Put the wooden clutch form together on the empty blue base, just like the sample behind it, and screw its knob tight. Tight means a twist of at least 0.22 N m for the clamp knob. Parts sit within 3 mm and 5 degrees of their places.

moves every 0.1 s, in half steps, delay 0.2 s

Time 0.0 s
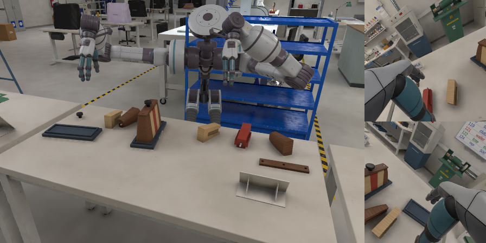C526 R389591566500600500492500400119t521487652i530630654m506630655e368591690 L552588543500600500508500600119t521514652i530370654m506370654e651596575

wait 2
R500502500 L500502500
Re501498502 Le503498503
hold
Re499494502 Le506492507
Re499496502 Le506492507
Re499494502 Le507488508
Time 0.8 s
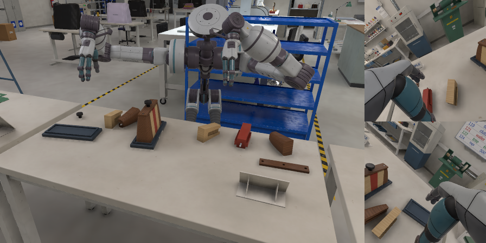C526 R389591566500600500492500400119t521487652i530630654m506630655e368590691 L552588543500600500508500600119t521514652i530370654m506370654e652595575

Re499496502 L500504500e507492508
Re499494504 Le509488510
R500502500e499492504 L500502500e510486512
R500504500e501492504 Le510486512
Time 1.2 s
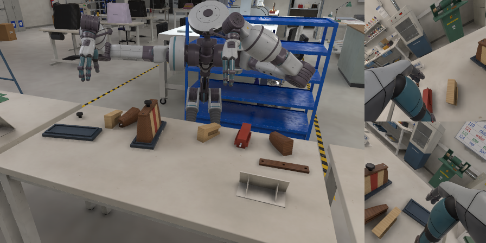C526 R389591566500600500492500400119t521487652i530630654m506630655e368589691 L552588543500600500508500600119t521514652i530370654m506370654e653593577

Re501492504 Le510482512
Re501494504 Le510484512
Re501492504 Le510482514
Re502492506 Le511480516
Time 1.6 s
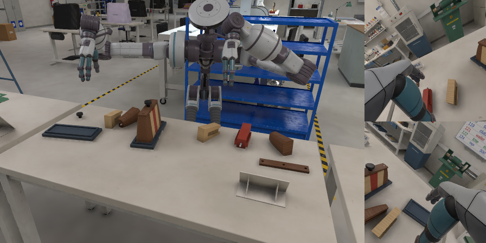C526 R389592566500600500492500400119t521487652i530630654m506630655e368587692 L552589543500600500508500600119t521514652i530370654m506370654e655589579

R500502500e504492505 L500502500e513478515
Re504492505 Le511480516
Re504492505 L500502500e511480516
Re504490505 Le511476516
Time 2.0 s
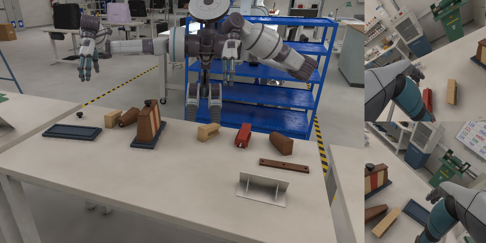C526 R389592566500600500492500400119t521487652i530630654m506630655e369586693 L552589543500600500508500600119t521514652i530370654m506370654e657585582

Re504490505 Le511478516
Re504490505 Le511478516
R500500500e506488505 Le509478516
Re506488507 Le509476518
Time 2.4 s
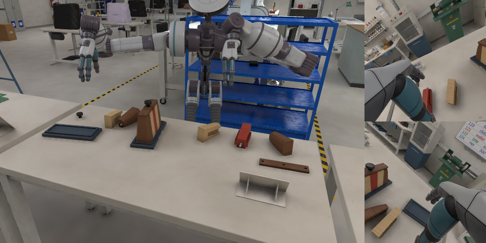C526 R389592566500600500492500400119t521487652i530630654m506630655e370583694 L552589543500600500508500600119t521514652i530370654m506370654e659580585

Re507484508 Le510472520
Re507482508 Le510470520
Re507480508 Le510470520
Re507482508 Le508470521
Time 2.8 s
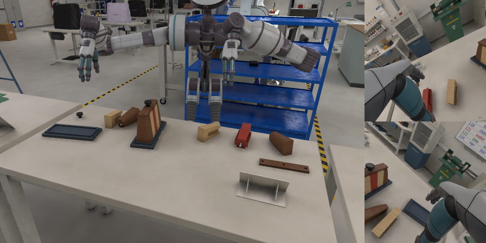C526 R389592566500600500492500400119t521487652i530630654m506630655e371580696 L552589543500600500508500600119t521514652i530370654m506370654e661575589

Re507480508 Le509468522
R500498500e507476510 Le509466522
Re507476510 Le507466525
Re509478510 Le507462525
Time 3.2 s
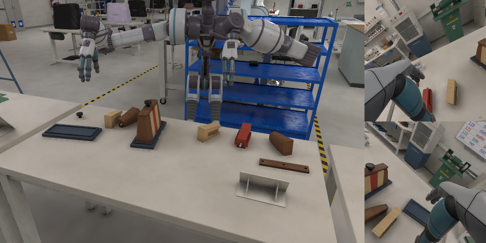C526 R389592566500600500492500400119t521487652i530630654m506630655e372576698 L552589543500600500508500600119t521514652i530370654m506370654e663568593

R500498500e509480508 L500498500e505466524
Re506484507 Le504474520
R500500500e506488505 Le502480514
R500496500e503490503 L500498500e503482512
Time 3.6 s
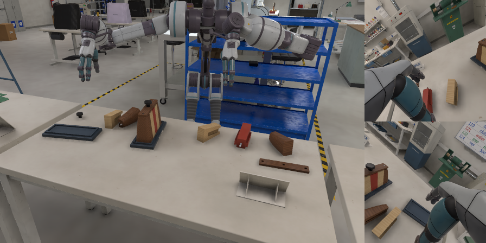C526 R389592566500600500492500400119t521487652i530630654m506630655e374572700 L553589543500600500508500600119t521514652i530370654m506370654e664562598

Re503492503 Le501484510
L500494500
R500496500
Re500498500 Le501494504
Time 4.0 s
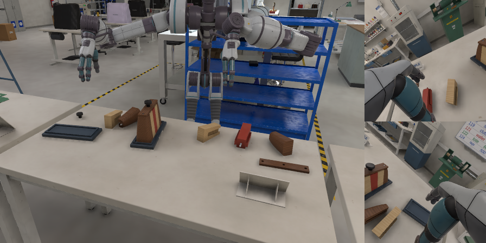C526 R389592566500600500492500400119t521487652i530630654m506630655e375570700 L553589543500600500508500600119t521514652i530370654m506370654e664558600

L500496500
hold
hold
hold
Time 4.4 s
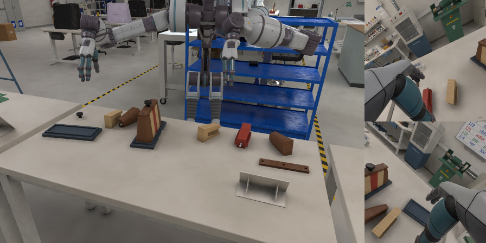C526 R389591566500600500492500400119t521487652i530630654m506630655e375570700 L552588543500600500508500600119t521514652i530370654m506370654e664558600

hold
B501499499
B502495497
B503491495
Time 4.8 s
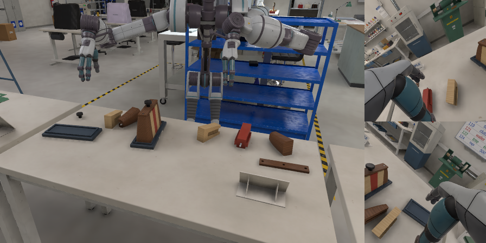C526 R389591566500600500492500400119t521487652i530630654m506630655e375570700 L553589543500600500508500600119t521514652i530370654m506370654e664558600

B505486493
B507481490
B508477488
B509474486
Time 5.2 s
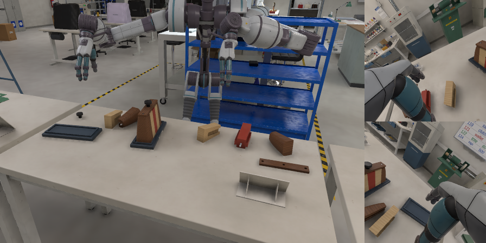C526 R383591567500600500490500400119t521487652i530630654m506630655e369570702 L546588542500600500510500600119t521514652i530370654m506370654e657558596

B511471484
B512467482
B513464480
B513462479
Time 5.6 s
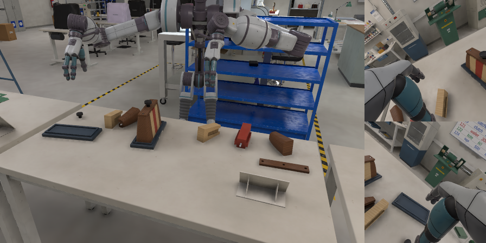C526 R365591571500600500486500401119t521487652i530630654m506630655e357570707 L528588539500600500514500599119t521514652i530370654m506370654e639558588

B514461479
B514460478
B515460478
B514459478
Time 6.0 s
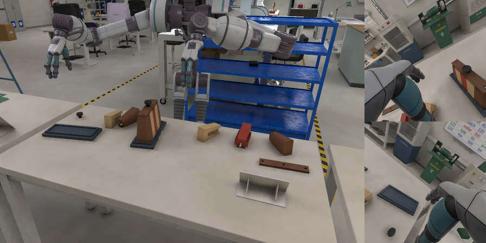C526 R341591578500600500480500402119t521487652i530630654m506630655e341570714 L501588536500600500519500598119t521514652i530370654m506370654e616558579

R500500500 B514460478
B514461478
B514463479
B513464481
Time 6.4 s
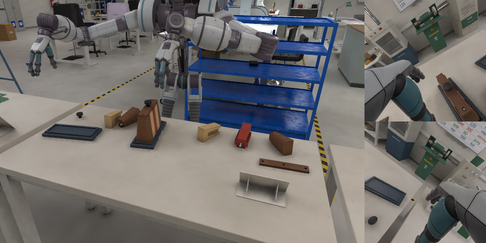C526 R316591586500600500474500403119t521487652i530630654m506630655e325570722 L473588534500600500526500597119t521514652i530370654m506370654e590558570

B512467483
B511470484
B509474485
B508477487
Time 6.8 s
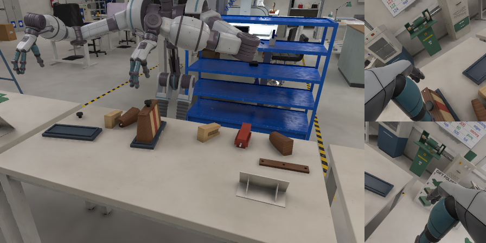C526 R295592595500600500469500405119t521487652i530630654m506630655e312570729 L449588534500600500531500595119t521514652i530370654m506370654e569558564

B507482490
B505486493
B503490495
hold
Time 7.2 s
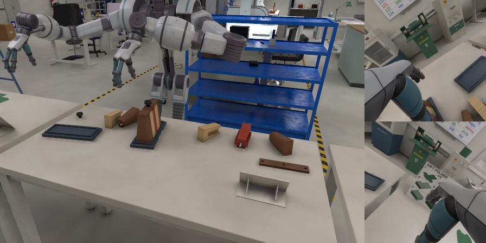C526 R282591601500600500466500406119t521487652i530630654m506630655e304570734 L434588535500600500534500594119t521514652i530370654m506370654e556558561

hold
hold
hold
hold
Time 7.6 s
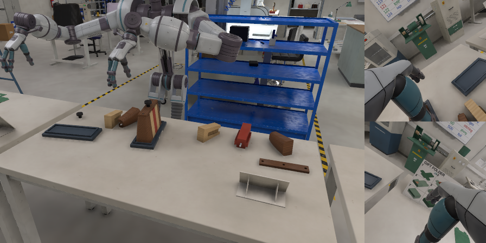C526 R280591602500600500465500406119t521487652i530630654m506630655e303570735 L431588536500600500535500594119t521514652i530370654m506370654e555558561

hold
hold
hold
hold
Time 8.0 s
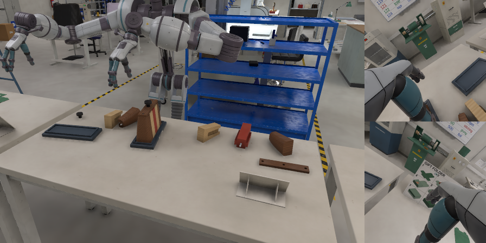C526 R280591602500600500465500406119t521487652i530630654m506630655e303570735 L432588536500600500535500594119t521514652i530370654m506370654e555558561

hold
E510502
E535508
E568515
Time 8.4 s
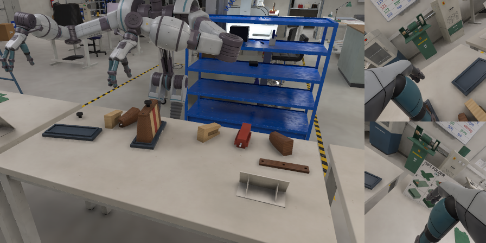C526 R280591602500600500465500406119t521487652i530630654m506630655e303570735 L432588536500600500535500594119t521514652i530370654m506370654e555558561

E596521
E605523
E592520
E561514
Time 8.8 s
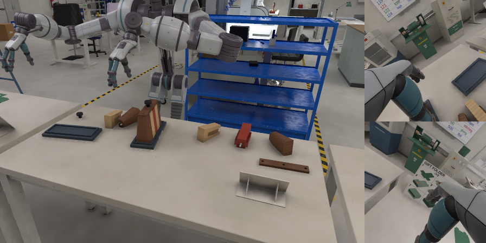C526 R280591602500600500465500406119t521487652i530630654m506630655e303570735 L432588536500600500535500594119t521514652i530370654m506370654e555558561

hold
hold
hold
hold
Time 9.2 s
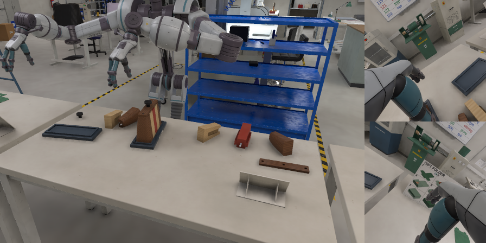C526 R280591602500600500465500406119t521487652i530630654m506630655e303570735 L432588536500600500535500594119t521514652i530370654m506370654e555558561

hold
hold
R518504496500496500500t500501501i500499501m500498500 L492496496504494500500t500499500i500501500m500502500
R538510491500490500500t500505501i500495501m500495500 L482490492510488500500t500495501i500505501m500505500
R568516480500480500500t500508501i500492501m500492500 L468482487520478502500t500492501i500508501m500508500
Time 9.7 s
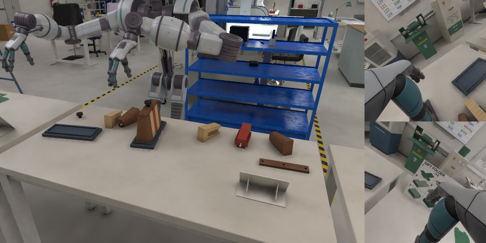C526 R281591602500600500466500406119t521487652i530629654m506630654e303570735 L431588535500600501533499594119t521513652i530371654m506370654e554558560

R591520472500474500500t500510501i500491500m500490500 L460476481526470501500t500492501i500510501m500510500
R609524466500470500500t500510500i500495498m500489500 L450470479530464501500t500493500i500505500m500510500
R617526465500468500500t500511500i500497498m500489500 L447466477532460501500t500495500i500504500m500505500e411480476
R619528465500466498500t500511500i500496499m500489500 L447466475534460501500t500495500i500503500m500504500e421456478
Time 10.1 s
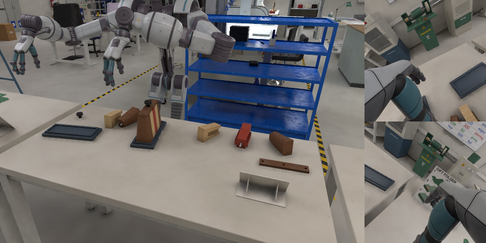C526 R299595597499600500482500402099t521498653i530616656m506619654e303573732 L423583533497598518515483597102t522504653i530382655m506381654e540557556

R621528467500466498500t500511500i500493500m500489500 L451466475532460501500t500492501i500505500m500503500e436434481
R623528467498466498500t500505500i500490500m500490500 L455466477532460501500t500498500i500500499m500501500e444424485
R625528465498466498500t500504500i500490500m500495500 L458468479532460501500t500498500i500501500m500501500e448426489
R623530463500466498500t500503500i500495500m500496500 L460472481530464501500t500502500i500499500m500499500e454430493
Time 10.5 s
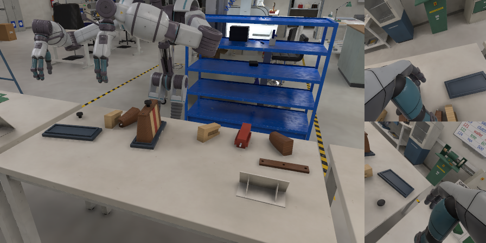C526 R323601590499600500506500400076t521510653i530609655m506605654e305581723 L413576529488591539487460591091t522497654i530386655m506385654e526545552

R623530461500468498500t500504500i500495500 L464474481524468501500e458446495
R623530465500468498500t500502500i500498500m500499500 L474482485516478502500e472466499
R625528471500466498500t500510500i500492500m500496500 L486492492510486502500e484480498
R625524471500466498500t500501500i500499500m499500500 L496492498
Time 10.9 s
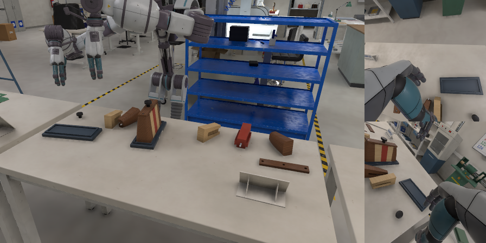C526 R345607584499600500526500403068t521513653i530603655m506601655e308590712 L405571526478583551470445578094t522499654i530385655m506385654e519536551

R627528471500466498500m500501500
R627528467500468498500m500502500
R627528465500468498500
R627528465500468498500
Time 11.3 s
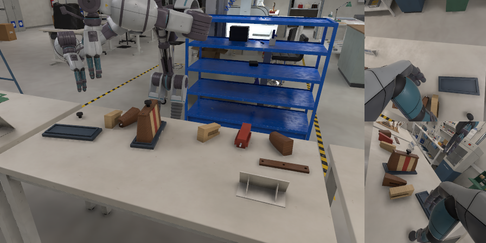C526 R374613577499600500551501414065t521515653i530601655m506601655e316602693 L404570526475582552467443575094t522499654i530385655m506385654e517533551

R627528467498466500500
R625528467498466500500
R625528467500466498500e566536416
R623526465500468498500 L500500500
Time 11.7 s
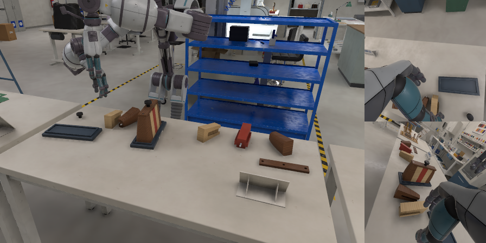C526 R397618571499600500567501426066t521515653i530601655m506601655e324608679 L404570526475582552467443575094t522499654i530385655m506385654e517533551

R619524463500468500500
R609522466500470500500
R597520472498474498500
R570514480498482498500
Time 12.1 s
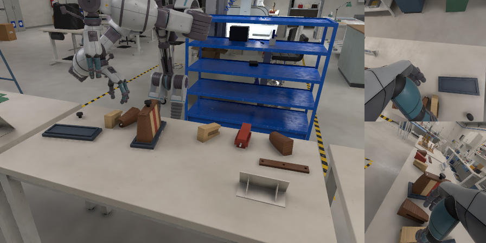C526 R425624563499600501584501446066t521515653i530601655m506601655e341615657 L404570526475582552467443575094t522499654i530385655m506385654e517533551

R540506489498490498500
R514500496
R504502500500498500500
hold
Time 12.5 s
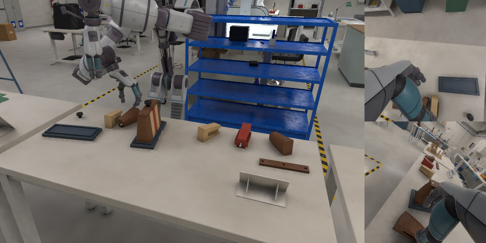C526 R435626560500600500588500453066t521515653i530601655m506601655e347616650 L404570526475582552467443575094t522499654i530385655m506385654e517533551

hold
R500526502
R500552506
R502576508
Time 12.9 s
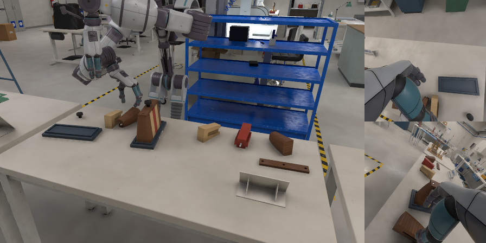C526 R435627560500600500589500454066t521515653i530601655m506601655e347616651 L404570526475582552467443575094t522499654i530385655m506385654e517533551

R502576502
R500570500
R498556498
R500538498
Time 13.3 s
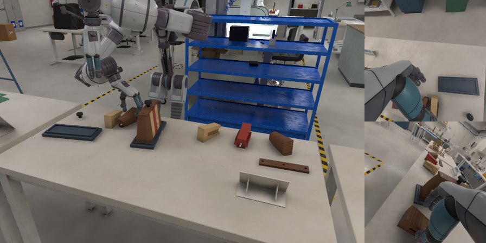C526 R435642561500600500589501454066t521515653i530601655m506601655e349621657 L404570526475582552467443575094t522499654i530385655m506385654e517533551

R500522500
R500510500
R500504500
hold
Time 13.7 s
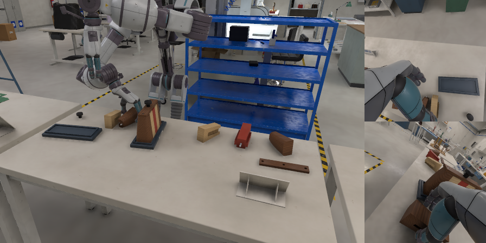C526 R435648561500600500589500454066t521515653i530601655m506601655e349623659 L404570526475582552467443575094t522499654i530385655m506385654e517533551

hold
Rt500504500i500497500m500496500
Rt500508500i500493500m500493500
Rt500511500i500490500m500490500
Rt500511500i500489500m500489500
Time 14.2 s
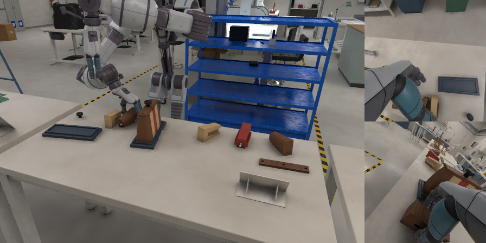C526 R435648561500600500589500454060t521518653i530598655m506598655e349623659 L404570526475582552467443575094t522499654i530385655m506385654e517533551

Rt500497500i500489500m500489500
Ri500489500m500489500
Rt500506499i500497499m500499499
Rt502524496i500491497m500498498
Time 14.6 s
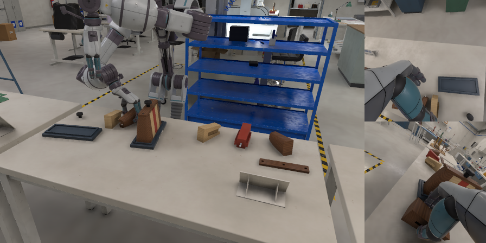C526 R435648561500600500589500454044t521521653i530585655m506584655e349623659 L404570526475582552467443575094t522499654i530385655m506385654e517533551

Rt503538491i500484494m500495497
Rt504536489i500476492m501490496
Rt504536489i499472491m501486496
Ri499472491
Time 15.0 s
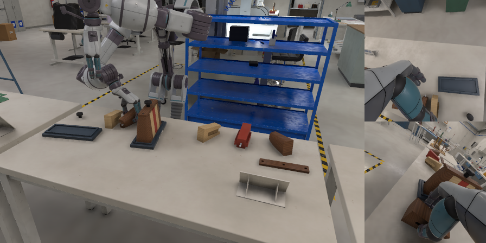C526 R435648561500600500589500454037t521528653i530586654m506585654e349623659 L404570526475582552467443575094t522499654i530385655m506385654e517533551

hold
hold
R500484500
R500466500
R496440498496498498500
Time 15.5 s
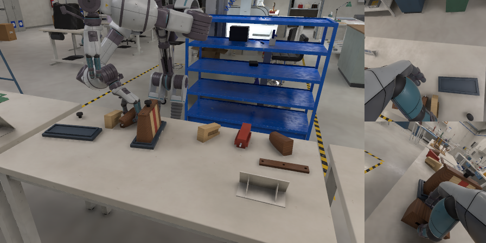C526 R435648561500600500589500454037t521528653i529585654m506584654e349622658 L404570526475582552467443575094t522499654i530385655m506385654e517533551

R490422500492494500500
R478418496484486500500
R466426491474480501500
R454438485466474499500
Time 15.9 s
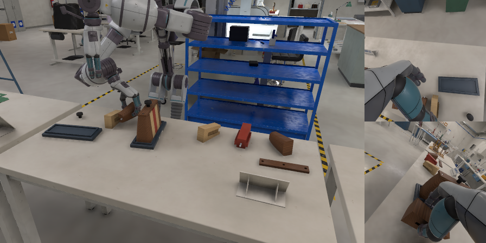C526 R434635560500600496590498456037t521528653i529585654m506584654e346618656 L404570526475582552467443575094t522499654i530385655m506385654e517533551

R448444485460468499500
R444448485456466501500
R446450487456466501500
R448452485456468499500e469490539
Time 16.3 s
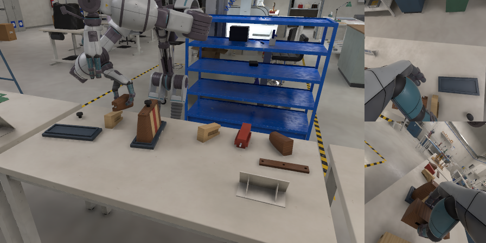C526 R426624557502597475596491473037t521527653i529585654m506584654e339614659 L404570526475582552467443575094t522499654i530385655m506385654e517533551

R450454485456468499500
R446456483456468501500
R444454481456466501500
R442456481458466501500
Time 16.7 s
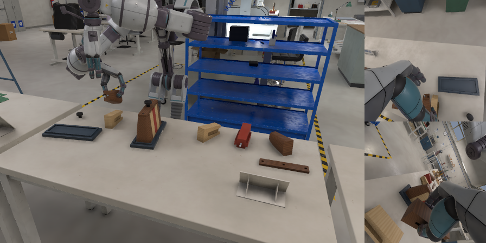C526 R414612552513582444599486504037t522527653i529585654m506584654e330611669 L404570526475582552467443575094t522499654i530385655m506385654e517533551

R444456479458468501500
R448460479460470501500
R456466481464474501500
R470476487474482501500
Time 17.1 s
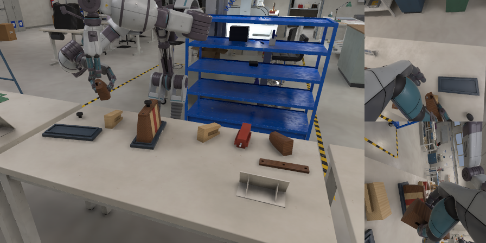C526 R403602548528562427595492530037t522527653i529585654m506584654e328609672 L404570526475582552467443575094t522499654i530385655m506385654e517533551

R482484492484490500500
R492492498
hold
R500500500
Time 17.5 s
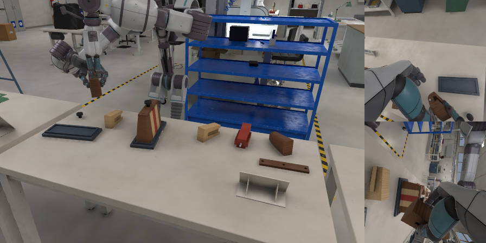C526 R398597545537550422591498542037t522527653i529585654m506584654e328610672 L404570526475582552467443575094t522499654i530385655m506385654e517533551

hold
L498504502i500501500m500502500
L494524510502500500500t500497500i500505500m500505500
L488546522502500498500t500493500i500508500m500509500
L485562532502500498500t500490500i500510500m500510500
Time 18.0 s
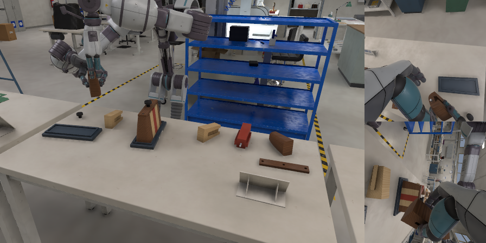C526 R398597545537550422591498542036t522527653i529585654m506584654e328610672 L404571526475582552467443575094t522499654i530385655m506385654e517534551

L481562534t500490500i500511500m500511500
L483556530502500500500t500490500i500511500m500511500
L487546526t500491500i500511500m500511500
L490530518t500491500i500511500m500511500e496510500
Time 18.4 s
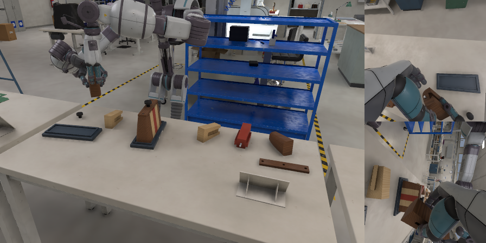C526 R398597545537550422591498542036t522527653i529585654m506584654e328610672 L401581531476582553467442574074t522490654i530396655m506396654e516539551

L494520512t500491500i500511500m500511500
L496508506t500491500i500511500m500506500
Lt500496499i500504499m500502499
Lt501481496i500512497m500505498
